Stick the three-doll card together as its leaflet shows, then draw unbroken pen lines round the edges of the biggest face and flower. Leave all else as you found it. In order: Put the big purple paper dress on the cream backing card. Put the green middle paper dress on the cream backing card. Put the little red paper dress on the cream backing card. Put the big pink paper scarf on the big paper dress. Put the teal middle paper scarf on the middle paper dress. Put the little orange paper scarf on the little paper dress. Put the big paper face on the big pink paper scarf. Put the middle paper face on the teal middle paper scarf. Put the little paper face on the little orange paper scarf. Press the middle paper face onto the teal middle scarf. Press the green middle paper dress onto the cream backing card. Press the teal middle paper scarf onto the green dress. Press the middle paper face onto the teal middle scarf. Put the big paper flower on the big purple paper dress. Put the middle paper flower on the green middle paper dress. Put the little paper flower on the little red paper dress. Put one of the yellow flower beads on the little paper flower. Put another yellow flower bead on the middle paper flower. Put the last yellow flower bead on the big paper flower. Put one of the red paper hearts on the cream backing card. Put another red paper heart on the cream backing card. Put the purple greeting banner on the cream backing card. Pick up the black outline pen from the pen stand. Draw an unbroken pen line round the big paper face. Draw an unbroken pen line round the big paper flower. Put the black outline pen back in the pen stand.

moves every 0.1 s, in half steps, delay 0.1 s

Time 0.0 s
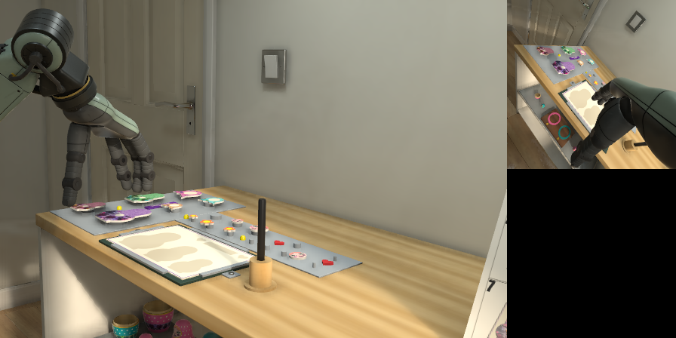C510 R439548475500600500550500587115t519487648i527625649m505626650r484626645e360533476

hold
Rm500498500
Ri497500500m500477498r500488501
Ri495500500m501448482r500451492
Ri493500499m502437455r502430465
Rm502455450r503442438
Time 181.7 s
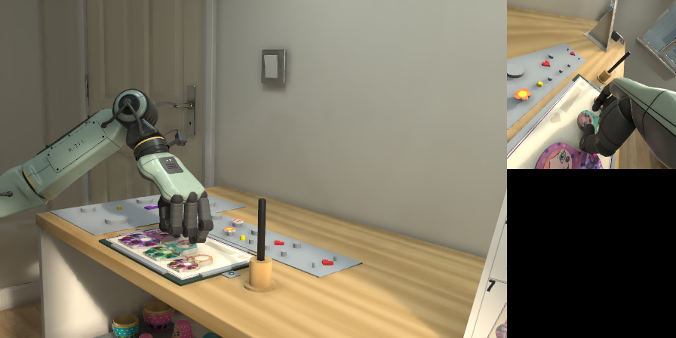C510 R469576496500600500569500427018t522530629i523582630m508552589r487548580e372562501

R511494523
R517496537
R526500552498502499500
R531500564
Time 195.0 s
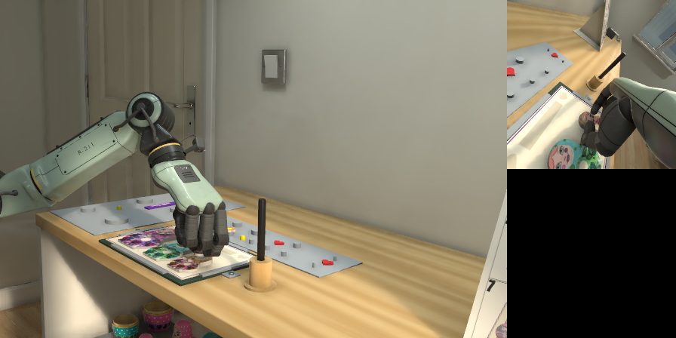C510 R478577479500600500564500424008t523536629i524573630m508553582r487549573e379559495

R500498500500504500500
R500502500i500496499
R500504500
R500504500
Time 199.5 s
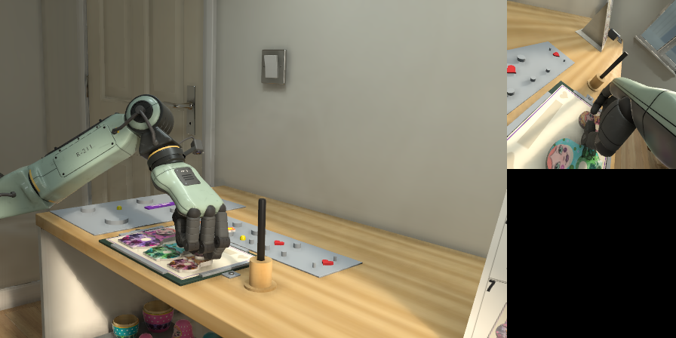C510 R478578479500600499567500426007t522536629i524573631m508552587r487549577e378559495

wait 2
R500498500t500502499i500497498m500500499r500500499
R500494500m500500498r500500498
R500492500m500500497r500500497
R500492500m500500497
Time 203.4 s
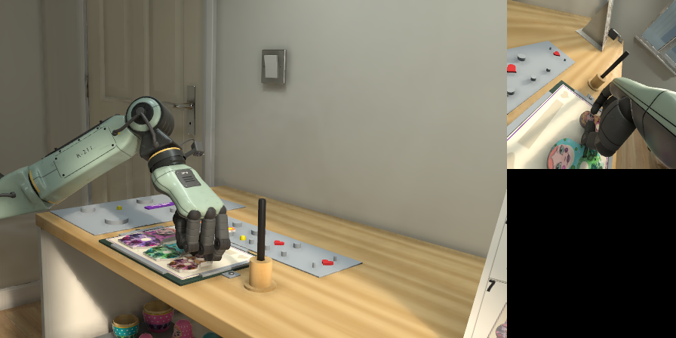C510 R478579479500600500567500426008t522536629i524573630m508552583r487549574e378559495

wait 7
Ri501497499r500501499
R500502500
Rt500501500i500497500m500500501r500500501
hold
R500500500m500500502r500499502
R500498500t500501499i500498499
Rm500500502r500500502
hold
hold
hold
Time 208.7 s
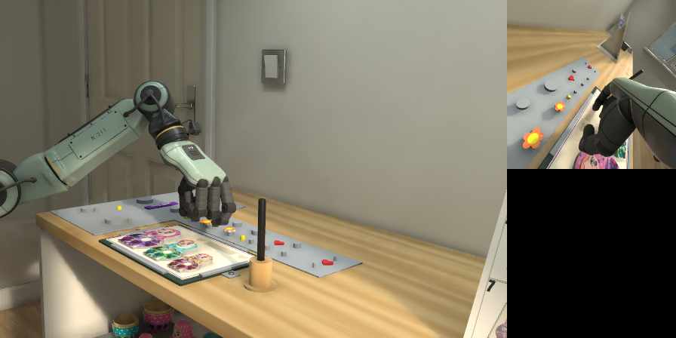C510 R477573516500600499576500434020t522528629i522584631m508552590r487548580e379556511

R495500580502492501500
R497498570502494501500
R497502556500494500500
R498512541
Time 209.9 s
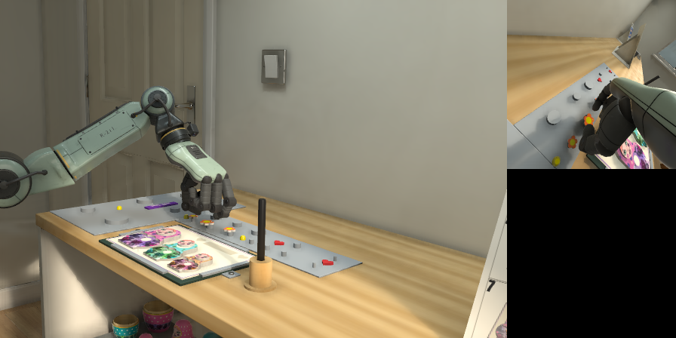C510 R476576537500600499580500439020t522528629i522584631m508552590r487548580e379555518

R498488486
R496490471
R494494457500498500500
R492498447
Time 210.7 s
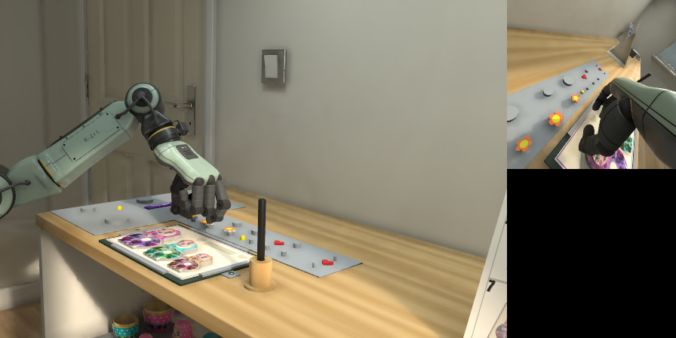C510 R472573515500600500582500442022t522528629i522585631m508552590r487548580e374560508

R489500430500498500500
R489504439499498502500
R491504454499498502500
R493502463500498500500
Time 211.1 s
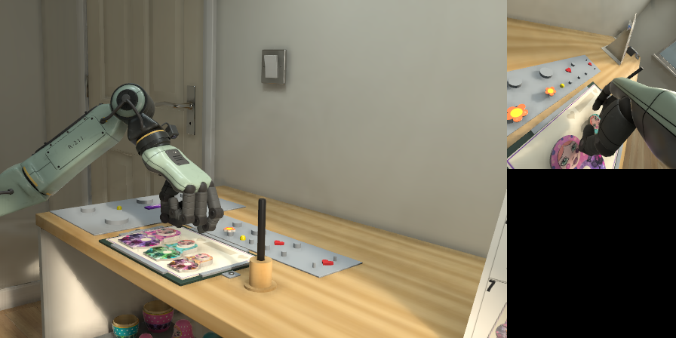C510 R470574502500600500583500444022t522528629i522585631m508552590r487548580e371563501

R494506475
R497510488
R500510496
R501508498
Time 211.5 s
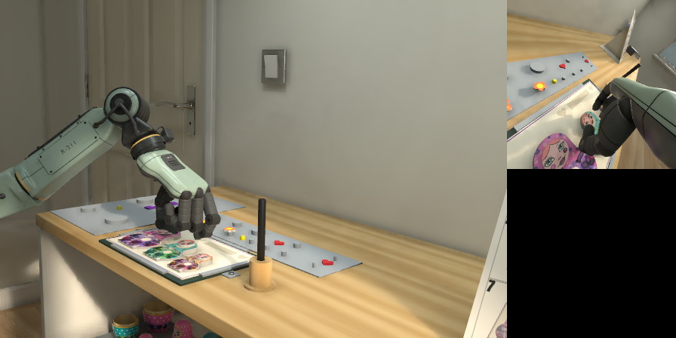C510 R469576498500600500583500444022t522528629i522585631m508552590r487548580e370564499

hold
hold
hold
R500502500
R500504500
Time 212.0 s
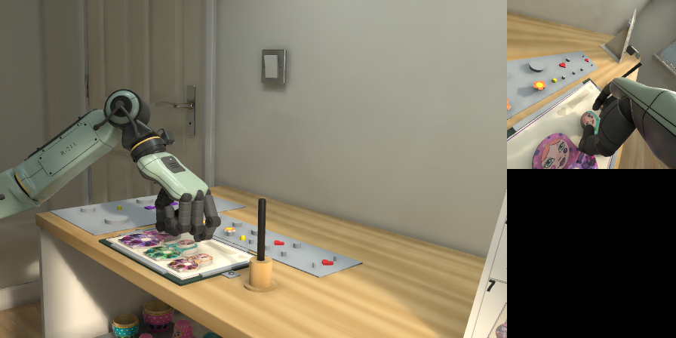C510 R469576498500600500583500444022t522528629i522585631m508552590r487548580e369564499

R498506499
R498506499
R500506500
R500508500
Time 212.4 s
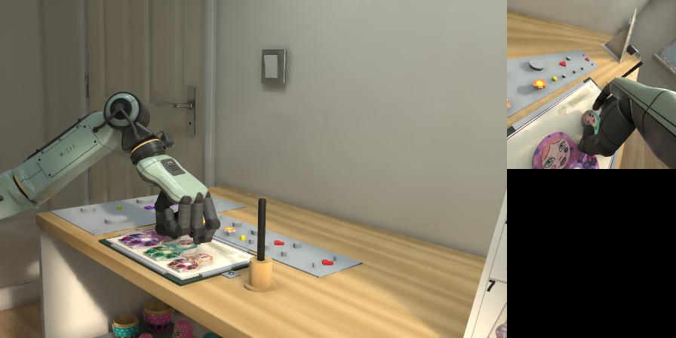C510 R469578498500600500583500444022t522528629i522585631m508552590r487548580e369564499

hold
R500504500
hold
hold
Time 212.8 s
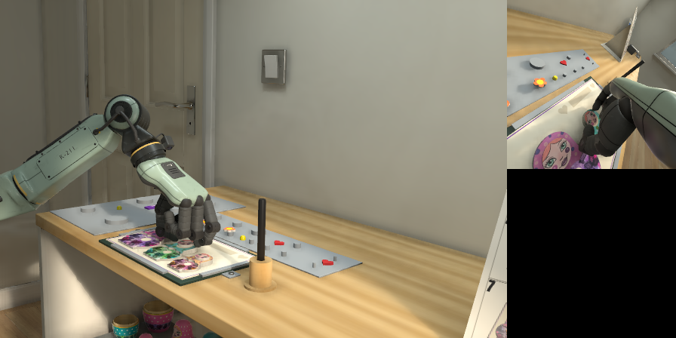C510 R469579498500600500583500444022t522528629i522585631m508552590r487548580e368564499

hold
Rt500504500i500496500
Rt500505500i501495500
Ri501495500
Ri501495500
Rt500501500i500495500
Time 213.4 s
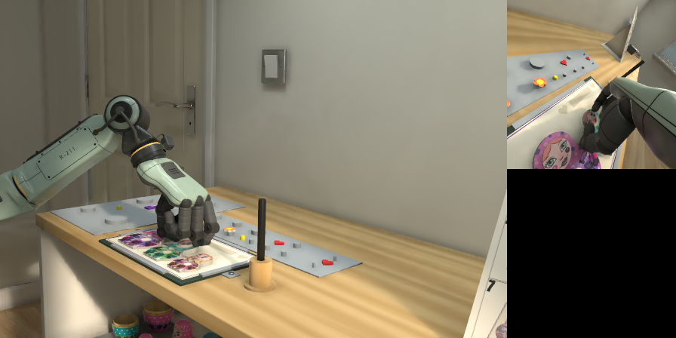C510 R469579498500600500583500444014t522532629i523580631m508552590r487548580e368564499

Rt500502500i500495500
Rt500503500i500500499
R497500501t500500499i500498499
Rt500502499i501496498m500500498r500501498
Rt500502499i501494498m500499496r500500496
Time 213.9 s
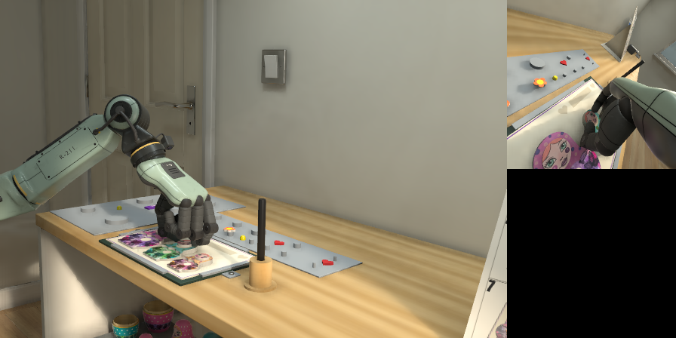C510 R469578498500600500583500444012t522533628i523578631m508552589r487548579e368564499

Ri501495498
Rm500500496r500500496
Rm500500496r500500497
Rm500500496r500500497
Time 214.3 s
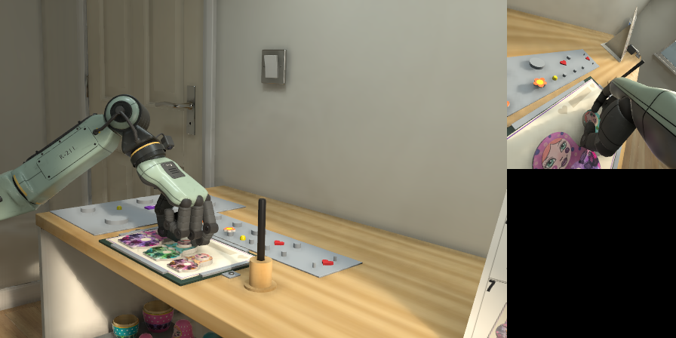C510 R469578498500600500583500444012t522534629i523578631m508552584r487548574e368564499

Rm500500496r500501497
hold
Rm500501498r500501498
R499498502
Rm500501498r500501498
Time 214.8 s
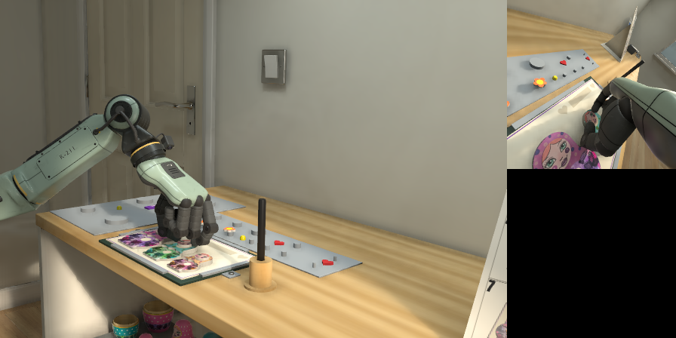C510 R469578498500600500583500444012t522534629i523578631m508552579r487550570e368564499

hold
R497496501
hold
hold
hold
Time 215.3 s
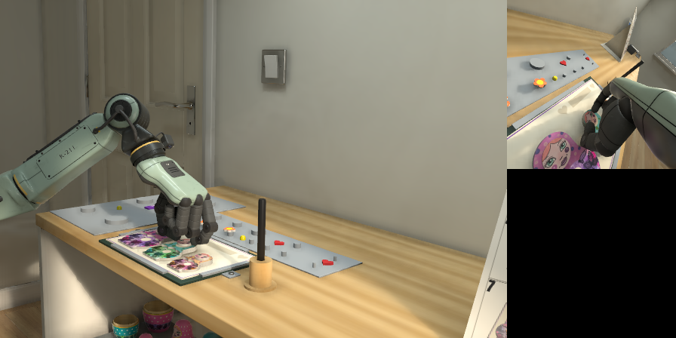C510 R469578498500600500583500444012t522533629i523578631m508553578r487550569e368564499

Rt500501499i500497499m500500501r500500501
Rm500500502r500500502
Rm500500503r500500503
Rr500499502
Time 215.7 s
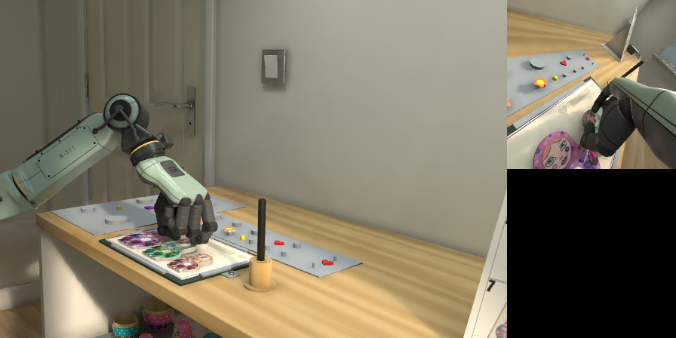C510 R469578498500600500583500444012t522533629i523578631m508553579r487550570e368564499

Rm500500502r500499502
R500496500
R500492500
R500492500
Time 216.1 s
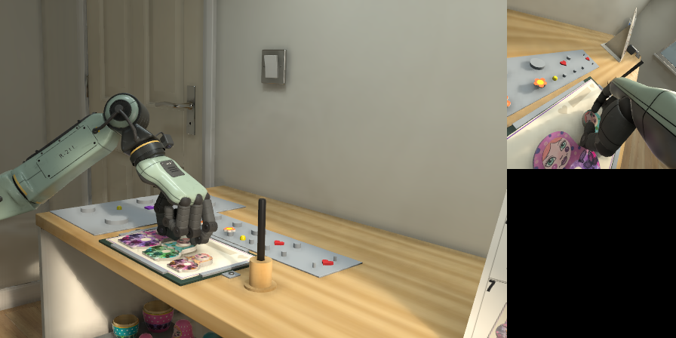C510 R469577498500600500583500444012t522533629i523578631m508553582r487549573e369564499

R501492498500502500500
R501492498500508500500
R499494497500514500500
R497496496500518500500
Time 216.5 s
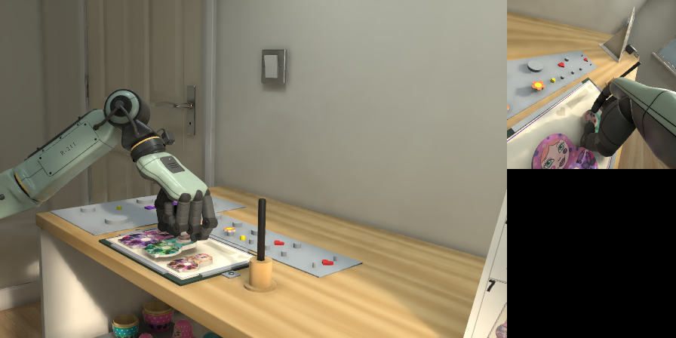C510 R469576498500600500581500441012t522533629i523578631m508553582r487549573e370563500

R498498495498522499500
R500498496500526500500
R499500497500524500500
R497502496499520502500
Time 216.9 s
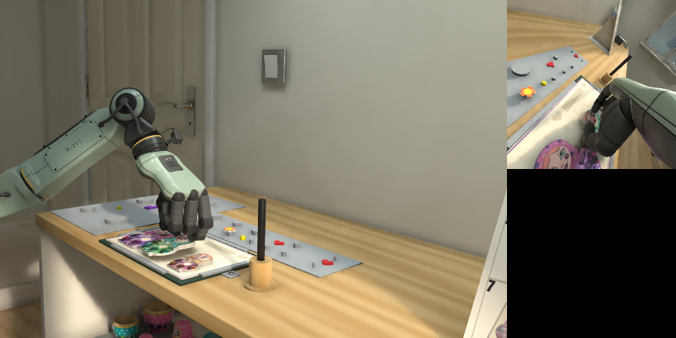C510 R469575497500600500569500427012t522533629i523578631m508553582r487549573e372562502

R497502496499516502500
R501504498500510500500
R500506500500506500500
R500506500
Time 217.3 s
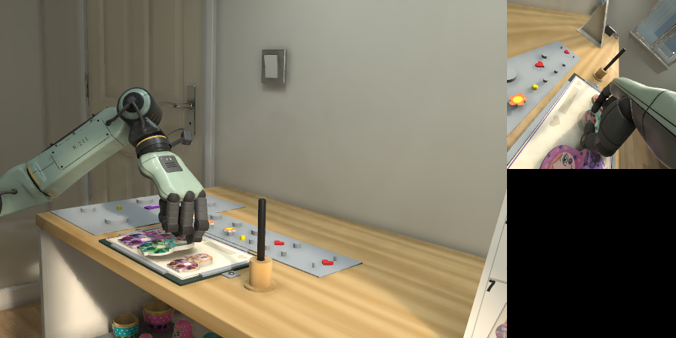C510 R469576496500600500561500421012t522533629i523578631m508553582r487549573e373561502

R500506500
R500506500
R500504500
hold
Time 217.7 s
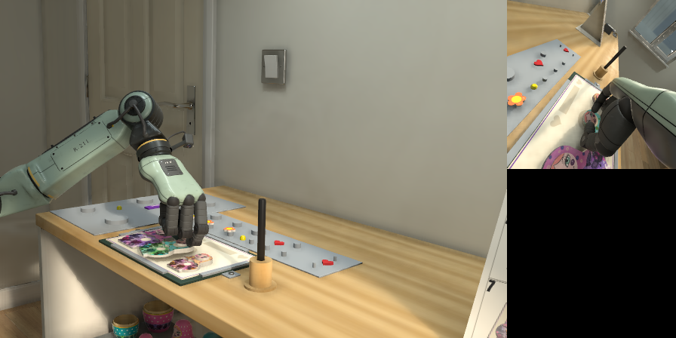C510 R469578496500600500560500420012t523533629i523578631m508553582r487549573e373562502

hold
hold
hold
R500498500
R500496500
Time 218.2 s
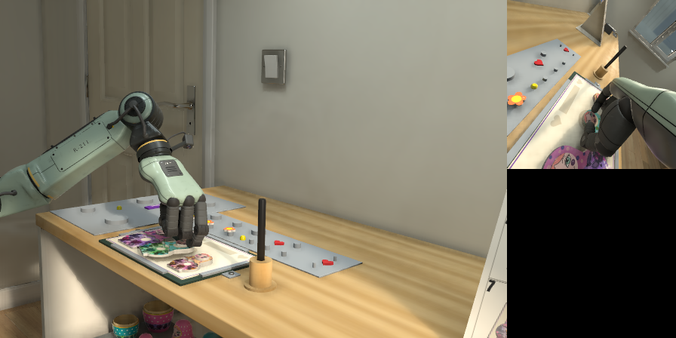C510 R469578496500600500560500420012t523533629i523578631m508553582r487549573e373562502

R500496500
R500496500
hold
hold
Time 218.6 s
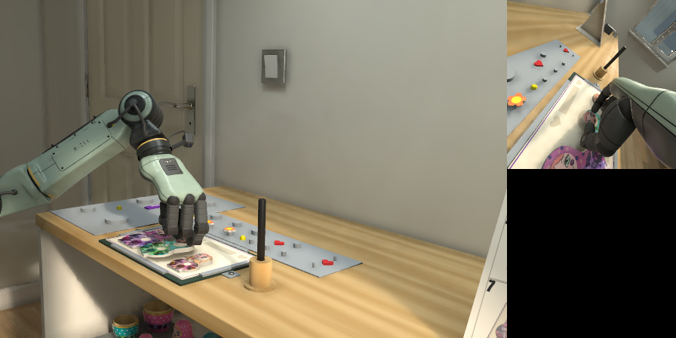C510 R469577496500600500560500420012t523533629i523578631m508553582r487549573e373561502

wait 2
Rt500502499
Ri501496499m500500499r500501499
R500498500500498500500m500500498r500501498
R500498500500496500500t500502498
R501500503498492499500
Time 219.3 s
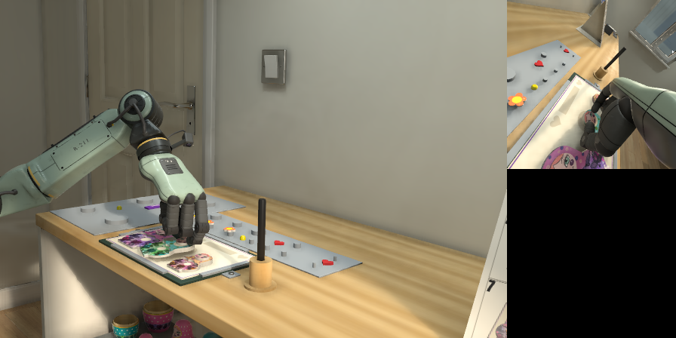C510 R469577496500600500562500421012t523534629i524577631m508553580r487550571e373561502

R501500503497486501500
R501500503499480502500
R503500504499476502500
R501500503497474501500
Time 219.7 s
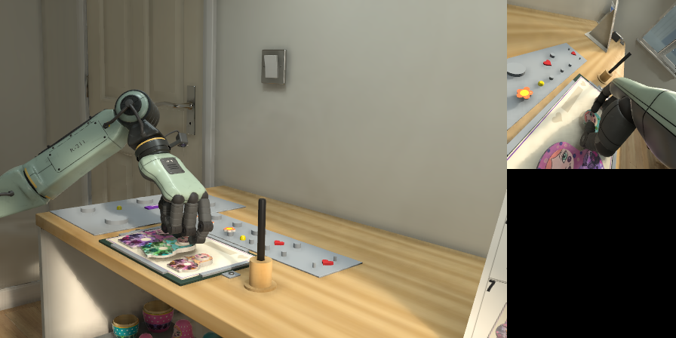C510 R469577497499600498572500431012t523534628i524578632m508553580r487550571e372562501

R500500504497474501500
R500500504499478502500t499502499i500495498m500501498r500500499
R501500503500482500500t500503498i501494497r500501498
R502500501500488500500t499502499i500496498
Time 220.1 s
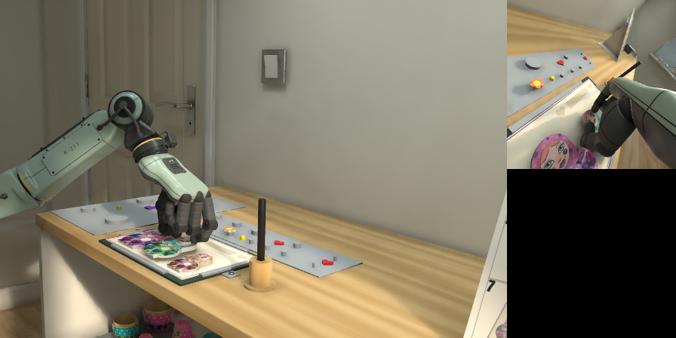C510 R469577497498600497583500444012t523534629i523578632m508554578r487551570e370564500

R500500500500494500500i501496498
R500500500
Rm500500501r500499501
hold
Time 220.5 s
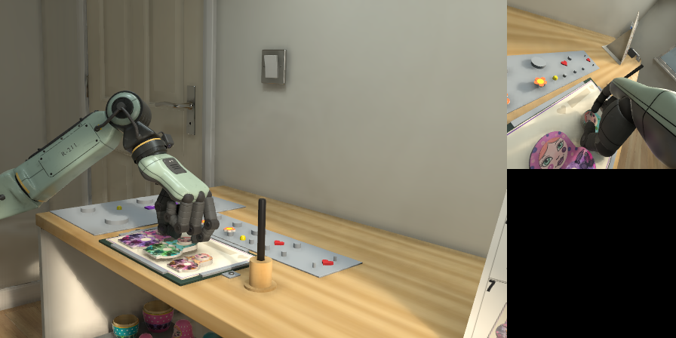C510 R469577497498600496585500447013t522534629i523578631m508554578r487551570e369564500

hold
R500500500498498499500
hold
R499502502
R499504502
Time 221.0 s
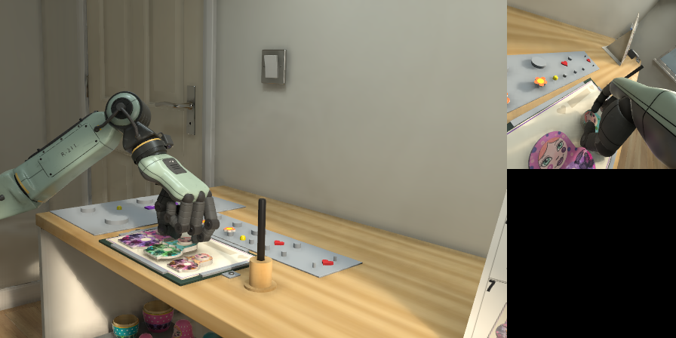C510 R470577497499600496585499448013t522534629i523578631m508554579r487550570e369564500

R500504500
R500504500
hold
R500502500
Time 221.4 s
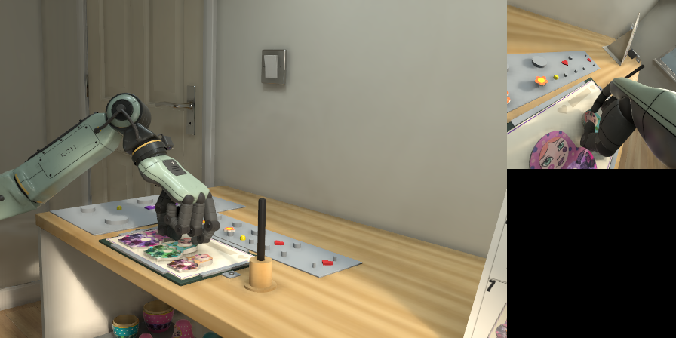C510 R470578497499600496585499448013t522534629i523578631m508554579r487550570e369564500

R500502500
R498502499
R498502499
hold
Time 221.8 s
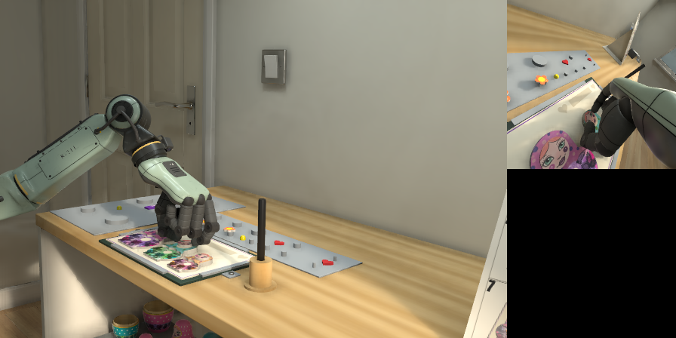C510 R469578497499600496585499448013t522534629i523578631m508554579r487550570e368564500

R500504500i501495498
Rm500500499r500501499
R500504500t500503498i501494497m500500498r500501498
Rt500504498i501493497
Rt500505498i501492497m500500498
Rt500506498
hold
Rr500500499
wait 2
Rt500503499i501496499
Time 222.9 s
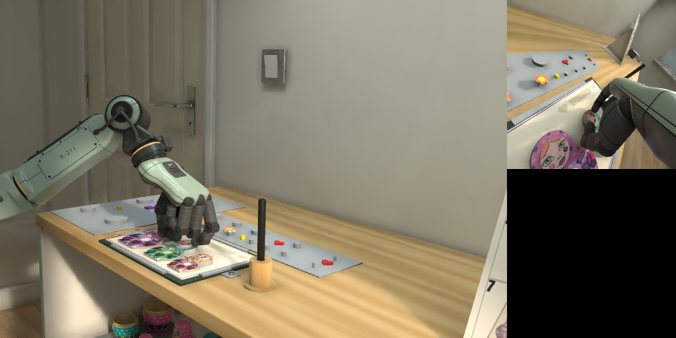C510 R469578497499600496585499448013t522534628i523578631m508554576r487551568e368564500

R500502500t500500499i500499500r500500501
R500500500t500499500i500501500
hold
Rt500498500i500502500
Rt500498500i500503500m500500501r500499501
Rt500495500i499506499m500499506r500498505
R500498500t500493501i499507500m500498509r500499506
R500496500t500495500m500498509r500499507
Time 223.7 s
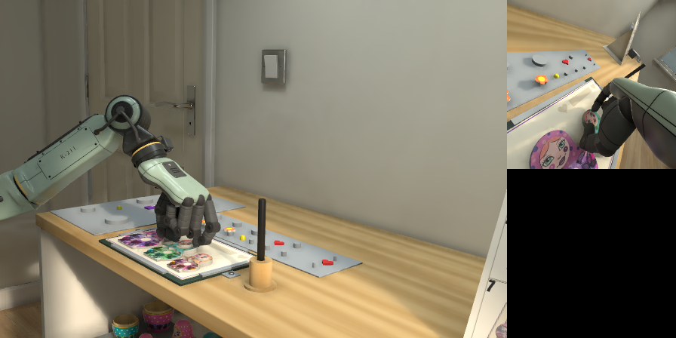C510 R469578497499600496585499448019t522529628i523583630m508553580r487550571e368564500

R500494500m500500507r500499506
R500494500i500501500r500499505
R500494500
R500494500500502500500m500500501
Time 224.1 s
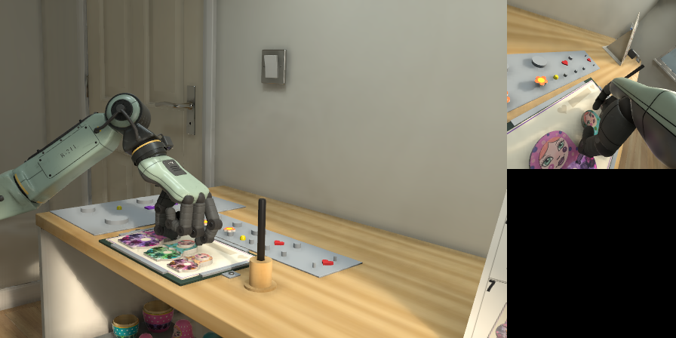C510 R470577497499600496585499448025t522525628i522587631m508552588r487548579e369564500

R501496498500506500500
R501500498502510501500
R501500498504514502500
R503498499504518502500
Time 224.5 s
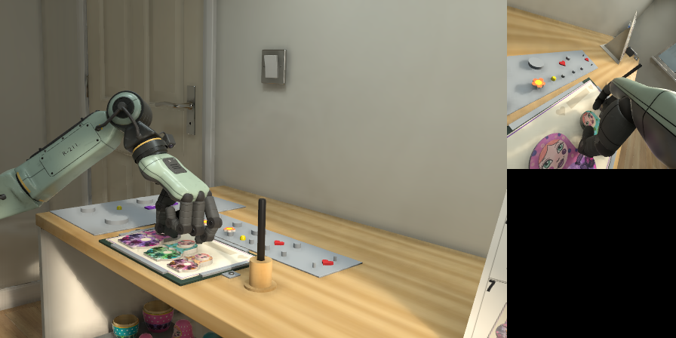C510 R470577497498600497582500443025t522525628i522587631m508552589r487549579e370563500

R504498500505522503500
R504498502507526503500
R503498499507528503500
R503498499505526503500
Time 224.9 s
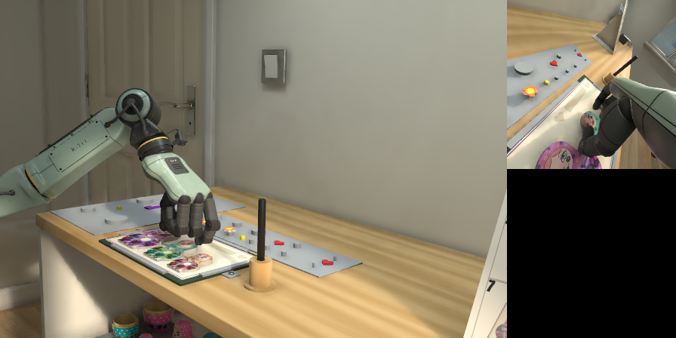C510 R470576497496600502570504429025t522525628i522587631m508552589r487549579e375560501

R501500498505522503500
R503504499504514502500
R501508498501508503500
R500508500
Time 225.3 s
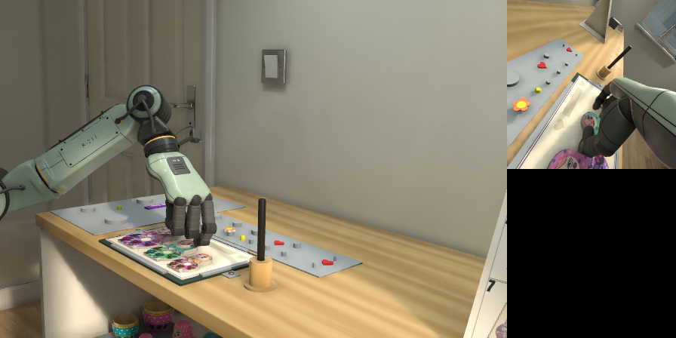C510 R471577497495600506559508420025t522525628i522587631m508552589r487549579e378559502

R500506500
R499506502
R499506502
hold
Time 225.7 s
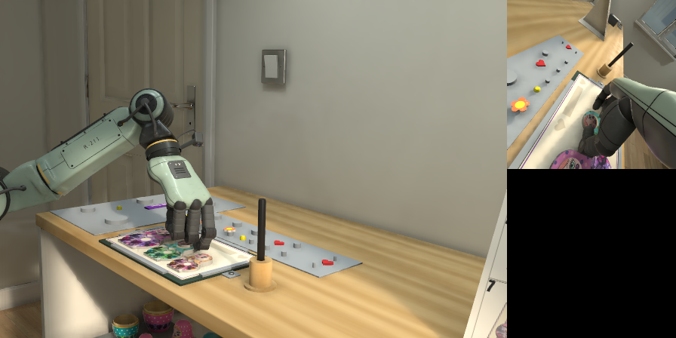C510 R471578497495600506559508419025t522525628i522587631m508552589r487549579e377559502

hold
hold
R501500498
R499502497
hold
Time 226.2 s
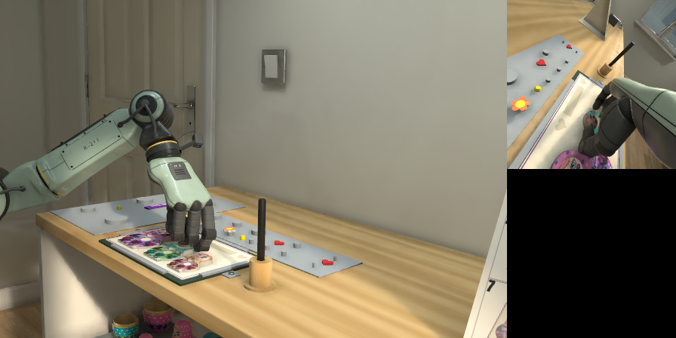C510 R471579497495600506559508419025t522525628i522587631m508552589r487549579e377559502

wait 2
Rt500503500i500496499
Rt500505500i500494499
Ri500495500
Rt500499500i500499500
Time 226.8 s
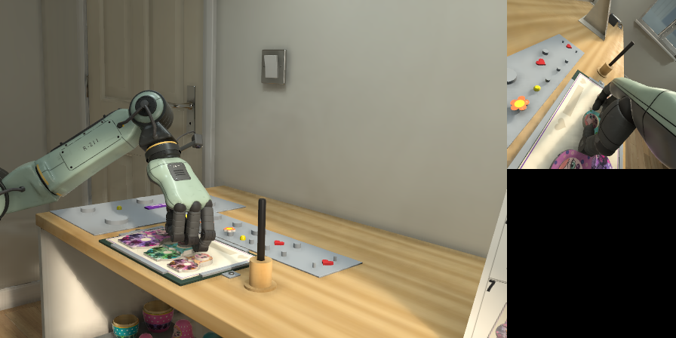C510 R471579497495600506559508419022t522527629i522584631m508552589r487549579e377559502

Rt500502499i500497499m500500498r500500498
Rm500500496r500500496
Rt500503499
Rt500503499i500496499m500500496r500500497
Rm500500496r500500497
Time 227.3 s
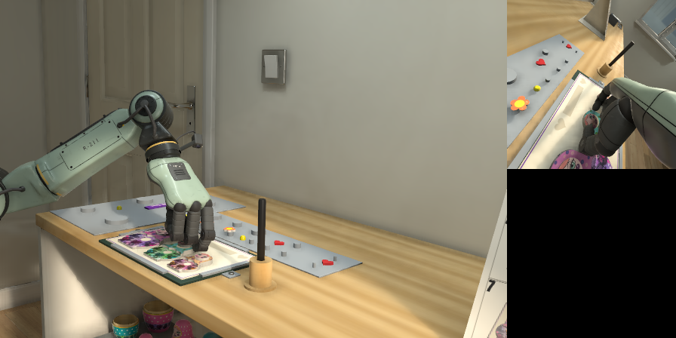C510 R471579497495600506559508419022t522527629i522584631m508552585r487549576e377559502

Rr500501497
Rm500501497r500501497
Rr500501498
hold
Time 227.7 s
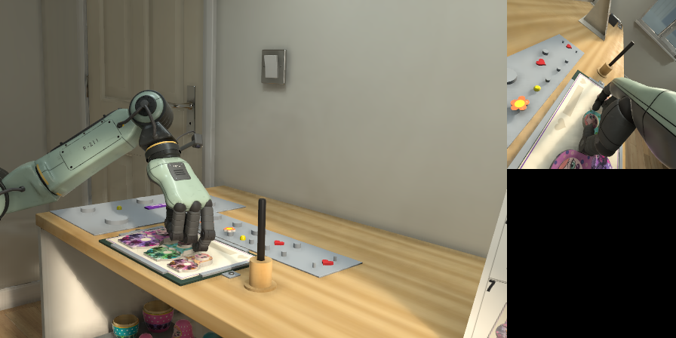C510 R471579497495600506559508419022t522527629i522584631m508553580r487550571e377559502

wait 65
Ri501496498
hold
hold
hold
Ri500496499
hold
hold
hold
hold
hold
hold
hold
hold
hold
hold
hold
hold
hold
Rt501503499
hold
hold
hold
hold
hold
hold
hold
hold
hold
hold
hold
hold
hold
hold
hold
hold
Rt500503499
hold
hold
hold
hold
hold
hold
hold
hold
hold
hold
hold
hold
hold
hold
hold
Rt501507498i501492497
Rt501511497i502488496m500500499r500501499
Rt501512496i502487495m500500497r500501498
Rt501513496r500501497
Rm500501497
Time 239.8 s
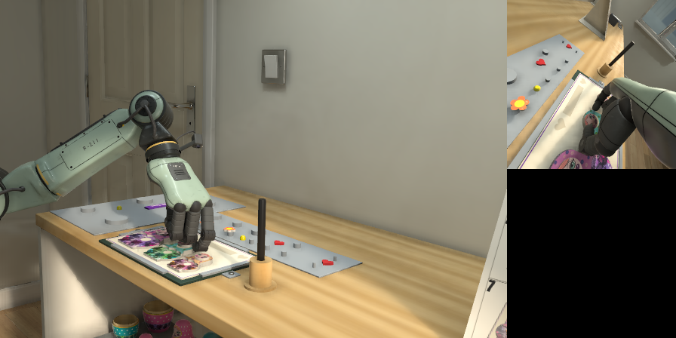C510 R471579497495600506559508419022t522527629i522584631m508553578r487551569e377559502

hold
hold
Rr500501499
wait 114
Rt502516495i503484494
Rt503523491i504478490
hold
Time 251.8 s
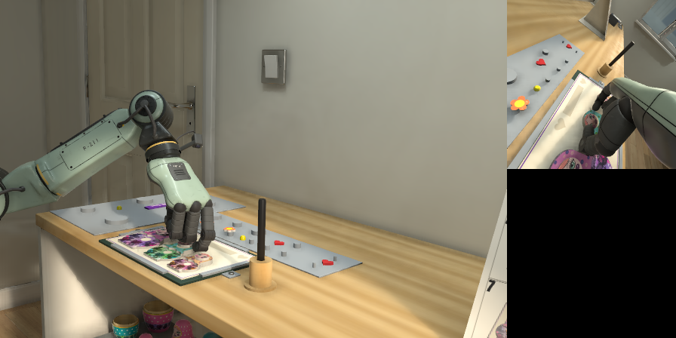C510 R471579497495600506559508419019t523530629i523583631m508554576r487552567e377559502

Rt502522491i504478489
Rt500512497i503485493
Rt500511499
Rt499509499
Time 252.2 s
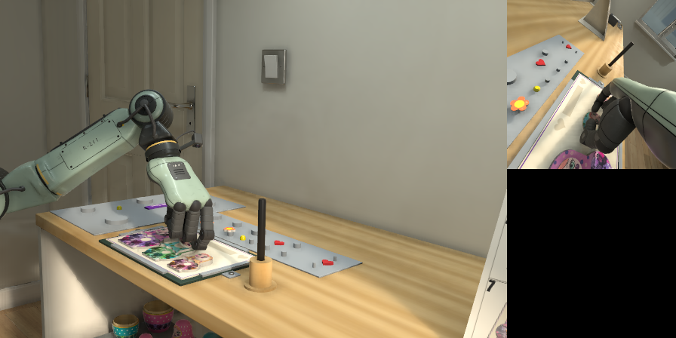C510 R471579497495600506559508419009t524538626i524578630m508554576r487552567e377559502

Rt499507498i502487494
Rt499504499i501491496m500500499
Rt499501499i500494497
Rt499499500i500496498
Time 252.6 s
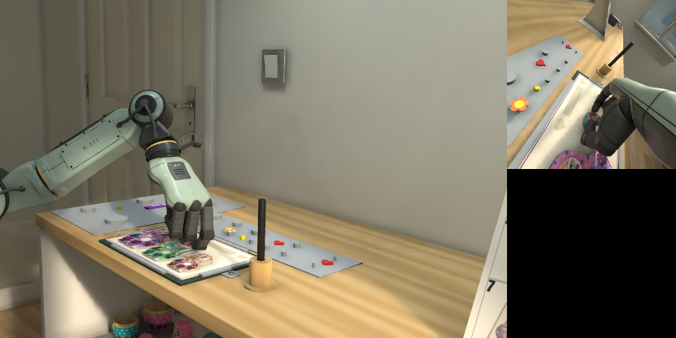C510 R471579497495600506559508419010t523537627i523578630m508554575r487552567e377559502

Ri501498499
Rt500501500i500500501m500500501
R499500502t500501500i500501501
R500498500t501500500
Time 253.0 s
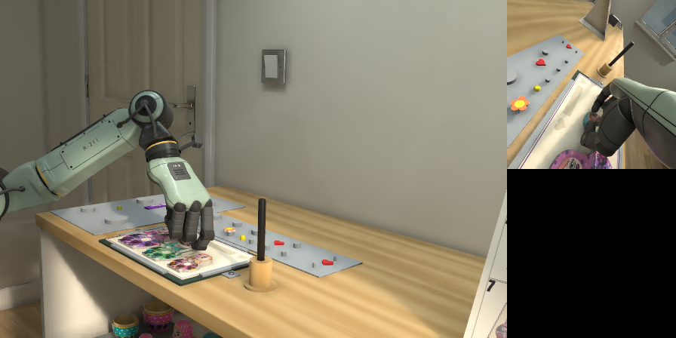C510 R471579497495600506559508419011t523536627i524578630m508554576r487552567e377559502

Rt501499500i500502500
Rt500498500
Rt500494500i499506500r500500501
R500498500t499493501m500499506r500498505
